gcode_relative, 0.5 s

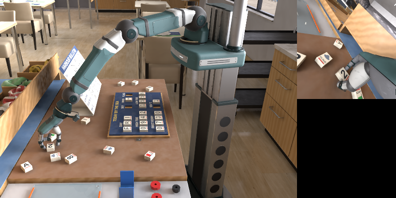R 757 153 821, 1 -2 -100, 97 22 0, 25, tips 15 19 124, 15 75 125, 6 43 74. Base. Camera 635 1239 1540, -25 -86 -44, -96 27 2

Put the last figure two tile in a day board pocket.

G91 G1 X0.0 Y-0.1 Z-0.3 A1.1 B0.3 C-1.2 S0.0
M100 (thumb) -0.1 10.1 -0.3
M100 (index) -0.1 -10.7 -0.1
M100 (middle) 0.1 -0.1 -1.9
